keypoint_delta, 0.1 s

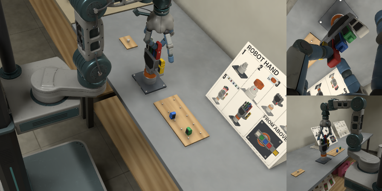R 146 952 1163, 5 100 2, 87 -5 49, 13, tips 0 -16 155, 98 0 156, 0 17 155, -97 0 156. Base. Camera 2044, 6 73 68, 100 -9 0

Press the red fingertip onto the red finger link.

R501508501511500506487502493t500524485i500500500m500461468r500500500 B500500500
